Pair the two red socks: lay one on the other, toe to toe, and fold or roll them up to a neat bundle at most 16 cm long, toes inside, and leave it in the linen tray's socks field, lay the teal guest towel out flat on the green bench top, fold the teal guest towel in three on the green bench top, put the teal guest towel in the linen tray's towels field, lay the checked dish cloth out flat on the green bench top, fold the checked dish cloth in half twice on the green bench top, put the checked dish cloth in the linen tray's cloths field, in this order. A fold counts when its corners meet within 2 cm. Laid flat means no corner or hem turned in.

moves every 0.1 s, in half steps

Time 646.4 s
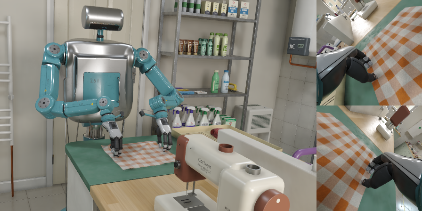C512 R463633601501600500547500412031t515524625i521570625m504569625e379595633 L517634631501600499451501587031t515476625i521430626m504430625e531592722

R501508503501500503500 L495502506
L496502505
hold
R500500500 L500500500
hold
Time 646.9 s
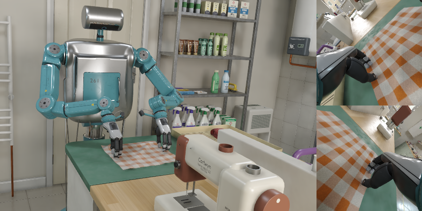C512 R463634601499600500547500412031t515524625i521570625m504569625e380595633 L516634632499600500451500587031t515476625i521430626m504430625e531592722

hold
R500502500 L500502500
R500506500 L500506500
R500508500 L500508500
R500508500 L500506500
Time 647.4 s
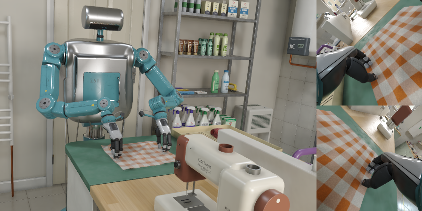C512 R464635601500600500547500412031t515524625i521570625m504569625e380595633 L516635632500600500451500587031t515476625i521430626m504430625e531592723

L500508500
R500508500
Lt500500499
Li501500499
hold
Lt501499500m500499500
Ri500501500m500501500
Rt501501499 Lt501497500m500501500
Rt500504499i500497500m500498500 Lt501493499i499504500m500502500
